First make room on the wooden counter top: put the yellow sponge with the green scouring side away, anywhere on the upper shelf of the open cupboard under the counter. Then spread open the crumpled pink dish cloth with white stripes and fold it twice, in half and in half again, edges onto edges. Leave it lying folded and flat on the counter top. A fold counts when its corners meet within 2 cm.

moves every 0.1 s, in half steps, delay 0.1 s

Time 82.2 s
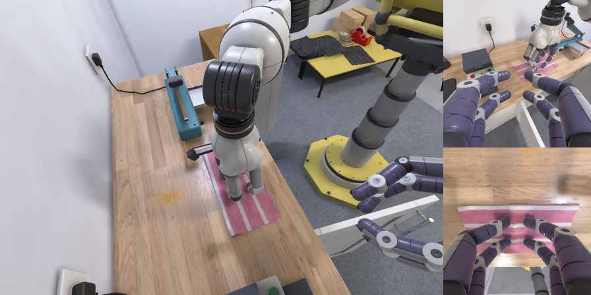C552 R500646330500600500470500595030t529472734i529528735m471529734r471471734e548576438 L560604285417553516518499598033t529529735i529471734m471471735r471528735e744590262

Rt500505500i500495500m500496500r500504500
Rt500505500i500495500m500496500r500504500
Rt500505500i500495500m500496500r500504500
Rt500505500i500495500m500496500r500504500
Rt500505500i500495500m500496500r500504500
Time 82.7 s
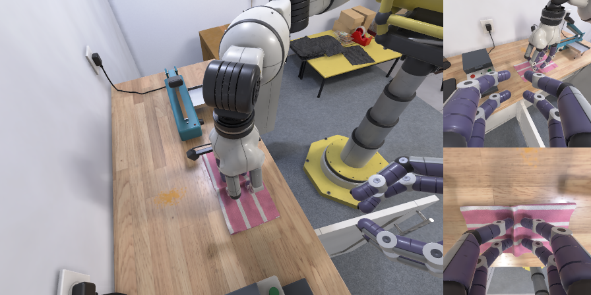C552 R500646330500600500470500595014t529481734i529520735m471523734r471477734e548576438 L560604285417553516518499598033t529529735i529471734m471471735r471528735e744590262

Rt500505500i500495500m500496500r500504500
Rt500505500i500494500m500496500r500504500
Rt500505500i500494500m500496500r500504500
Rt500505500i500494499m500496500r500504500
Rt500505500i500493499m500496500r500504500
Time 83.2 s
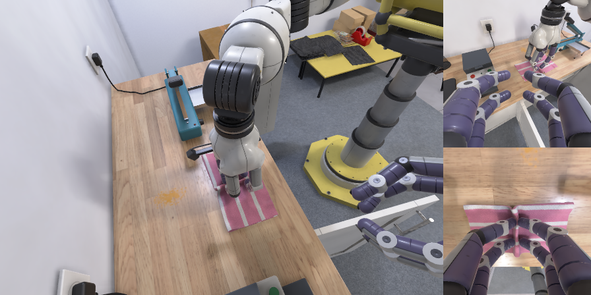C552 R500646330500600500470500595001t529487735i529514735m471517734r471483734e548576438 L560604285417553516518499598033t529529735i529471734m471471735r471528735e744590262

Rt500506499i500493499m500496500r500505500
Rt500501499i500498499m500495500r500505500
Rm500495500r500505500
Rm500495500r500506500
Rm500494499r500507499
